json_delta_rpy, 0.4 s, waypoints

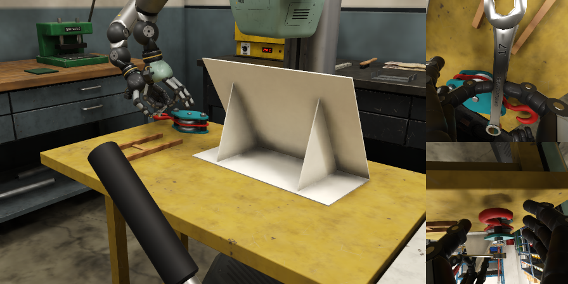R 387 -200 907, -33 60 -73, -88 -48 0, 73, tips 0 -46 145, 23 44 147, 0 44 147, -23 44 147. L 408 -46 951, -18 15 -97, 72 -65 -24, 11, tips 0 17 130, 23 -77 145, 0 -12 132, -23 -78 145. Base. Camera 864 1139 1263, -44 -84 -32, -89 46 0

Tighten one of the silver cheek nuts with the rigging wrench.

{"right": {"position": {"x": -7.3, "y": 14.5, "z": -14.5}, "rotation": {"roll": 0.1, "pitch": 0.1, "yaw": -0.5}, "thumb": {"thumb_x": 0.0, "thumb_y": 0.4, "thumb_z": 0.0}, "index": {"index_x": 0.0, "index_y": 0.4, "index_z": 0.0}, "middle": {"middle_x": 0.0, "middle_y": -0.1, "middle_z": 0.1}, "ring": {"ring_x": 0.0, "ring_y": 0.2, "ring_z": 0.1}}, "left": {"position": {"x": 0.0, "y": 0.0, "z": 0.4}, "grip": 0.00, "thumb": {"thumb_x": 0.0, "thumb_y": -5.5, "thumb_z": -2.7}, "index": {"index_x": 0.0, "index_y": -0.1, "index_z": -0.1}, "middle": {"middle_x": 0.0, "middle_y": 11.4, "middle_z": -7.5}, "ring": {"ring_x": 0.0, "ring_y": -0.2, "ring_z": -0.3}}}
